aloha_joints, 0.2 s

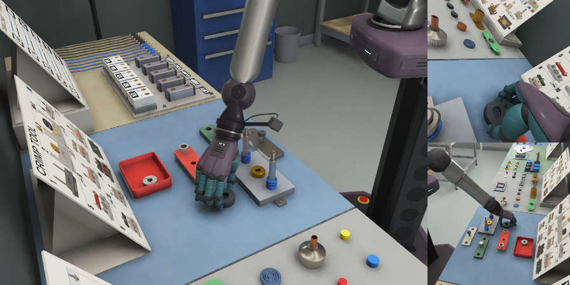R joints -7 72 29 84 20 -1 -69, 545 328 797, 0 0 -100, 52 85 0, 47, tips 15 14 124, 21 77 126, 4 76 125, -13 76 122, -28 90 109. Torso joints 761. Camera 580 995 1401, -2 -83 -56, -100 5 -4
[-0.123, 1.256, 0.500, 1.471, 0.352, -0.011, -1.198, 0.49, 0.015, 0.014, 0.124, 0.021, 0.077, 0.126, 0.004, 0.076, 0.125, -0.013, 0.076, 0.122, -0.028, 0.090, 0.109, 0.761]

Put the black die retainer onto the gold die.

[-0.123, 1.256, 0.500, 1.472, 0.352, -0.011, -1.198, 0.34, 0.015, 0.020, 0.124, 0.021, 0.075, 0.125, 0.004, 0.075, 0.125, -0.013, 0.072, 0.122, -0.028, 0.091, 0.109, 0.761]
